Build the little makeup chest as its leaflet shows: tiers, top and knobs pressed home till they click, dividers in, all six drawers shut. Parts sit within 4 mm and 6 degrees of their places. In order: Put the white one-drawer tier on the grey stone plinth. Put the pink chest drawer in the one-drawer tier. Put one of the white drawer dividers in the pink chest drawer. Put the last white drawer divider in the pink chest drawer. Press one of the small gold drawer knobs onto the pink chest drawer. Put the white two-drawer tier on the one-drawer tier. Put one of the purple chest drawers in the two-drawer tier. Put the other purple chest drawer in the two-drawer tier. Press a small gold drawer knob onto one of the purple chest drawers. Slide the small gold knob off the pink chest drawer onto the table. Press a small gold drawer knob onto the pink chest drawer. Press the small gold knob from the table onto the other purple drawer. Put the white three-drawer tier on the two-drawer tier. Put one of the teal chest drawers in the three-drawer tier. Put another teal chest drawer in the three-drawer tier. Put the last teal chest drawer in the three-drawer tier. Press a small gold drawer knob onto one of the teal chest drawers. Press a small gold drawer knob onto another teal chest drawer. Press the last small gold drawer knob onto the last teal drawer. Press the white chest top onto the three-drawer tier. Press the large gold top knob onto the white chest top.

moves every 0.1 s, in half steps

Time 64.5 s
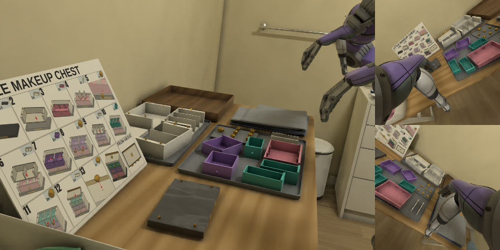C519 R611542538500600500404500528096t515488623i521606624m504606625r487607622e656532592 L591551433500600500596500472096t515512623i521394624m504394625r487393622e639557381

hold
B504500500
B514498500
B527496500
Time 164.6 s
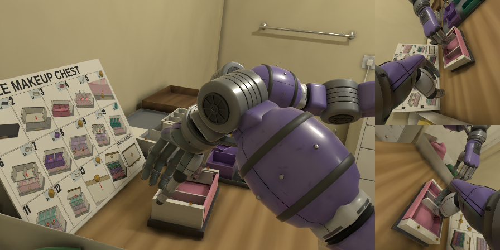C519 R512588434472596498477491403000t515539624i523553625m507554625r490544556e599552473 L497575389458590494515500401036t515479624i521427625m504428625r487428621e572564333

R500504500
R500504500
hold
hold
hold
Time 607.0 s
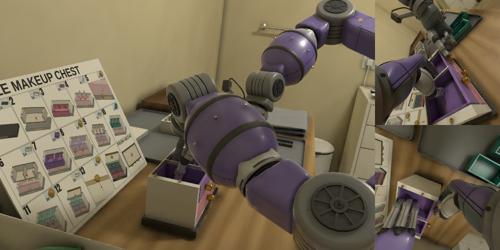C519 R525585435449534421514594532001t511536624i516559626m507545563r489543556e596507503 L506586428475596509471502404029t515475624i521431625m504431625r487430622e549559345

R499502498i503483494
R500502498
R502502499
R500502498
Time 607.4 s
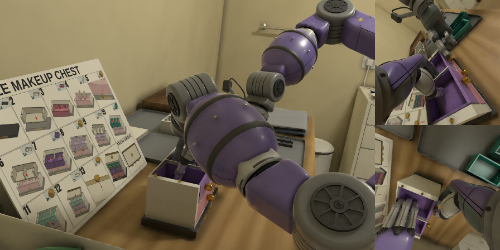C519 R526585435449534421513594532001t512536624i517559626m507545563r489543556e596506503 L506586428475596509471502404029t515475624i521431625m504431625r487430622e549559345

hold
Lt500501501i501487503
Rt501516495
hold
hold
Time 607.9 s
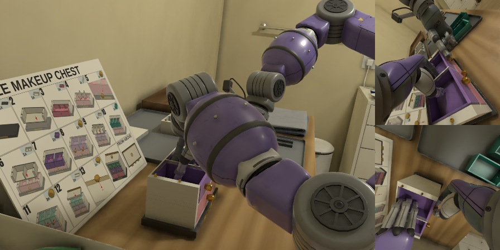C519 R526585435449534421513594532001t512536624i517559626m507545563r489543556e596506503 L506586428475596510471502404030t515476625i521431626m504431625r487430622e549559345

Li502486501
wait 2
R502502499 Li501486501
R503502497
R503502497 Li501486501
R505502497 Li501486501
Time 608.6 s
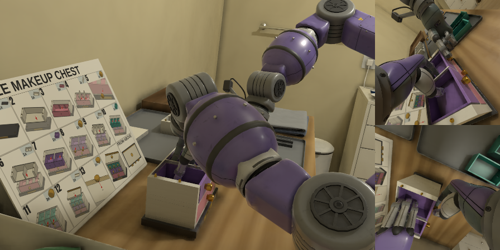C519 R526585435449534421513594532001t512536624i517559626m507545563r489543556e596506503 L506586428476596510471502404030t515476625i521431626m504431625r487430622e549559345

hold
hold
Rt504513496i501487495
Rt505507498i500493497m500500501r501499501
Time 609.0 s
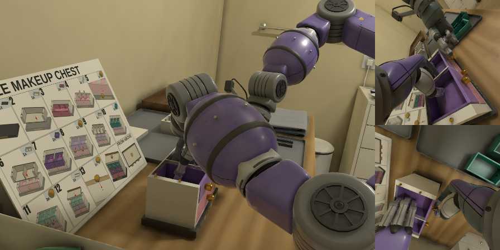C519 R527585434449534421513594532000t508537624i517557626m507545563r489543556e596506503 L506586428475596509471502404031t515476625i521430625m504431625r487430622e549559345

Rt505506499m500499503r501499503
hold
R495502503t504508498i501493498m500499503r500499503 Lt500500499
R495504503i501494498 Li501488501
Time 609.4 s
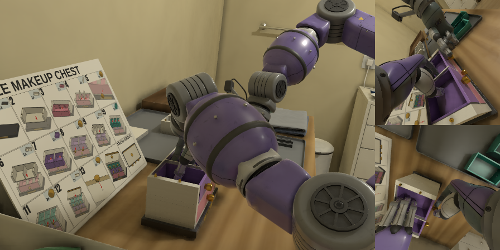C519 R526585434449534421513594532001t510535624i516557625m507544566r490542559e596506503 L506586428475596509471502404031t515476625i521430625m504431625r487430622e549559345

Rm500500502
Rr500500501 Li501488502
hold
hold
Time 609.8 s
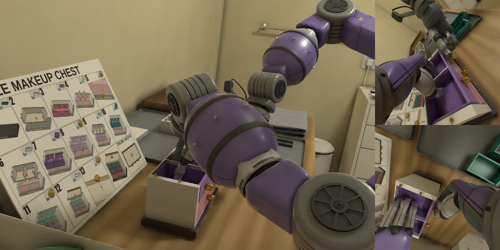C519 R526586434449534421513594532000t510535624i516557625m507544568r490542561e596506503 L506586428475596509471502404030t515476624i521430625m504431625r487430622e549559345

Lt500500501
Li501488502
hold
Li501489502
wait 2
Rt502508498
R500500502
R502500500
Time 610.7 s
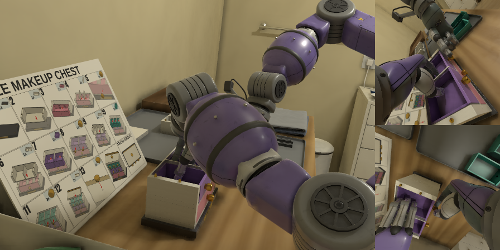C519 R526586434449534421513594532000t510536624i516557625m507544568r490542561e596506503 L506586428475596510471502404030t515476625i521431625m504431625r487430622e549559345

R502502500
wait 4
Rm500500499r500500499
hold
hold
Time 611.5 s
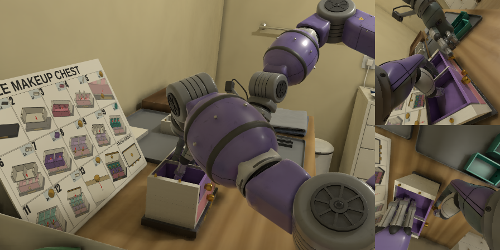C519 R527586434449534421513594532000t510536624i516558625m507544567r490542560e596506503 L506586428475596510471502404030t515476625i521431625m504431625r487430622e549559345

R498502501499500498500
R498502501497502495500
R497502503496504491500
R497500503496504491500
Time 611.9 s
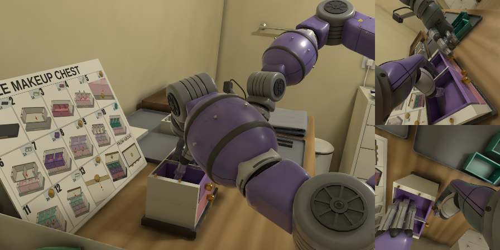C519 R527586435449535421518594530000t510536624i516558625m507544567r490542560e597507504 L506586428475596510471502404030t515476625i521431626m504431625r487430622e549559345

R498500501496502491500
R498502501494502488500
R497502503494504488500 Li502489501
R497500503494502490500
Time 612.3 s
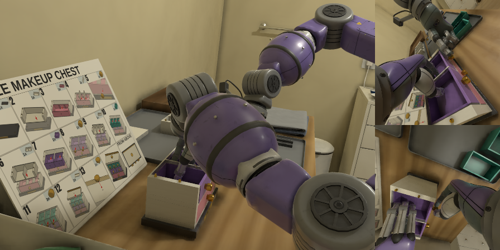C519 R527586435450536421526593526000t510536624i516558625m507544567r490542560e597510505 L506586429475596510471502404030t515476625i521430625m504431625r487430622e549559345

R498500501496502493500
R498502501497502493500
hold
Li501490502
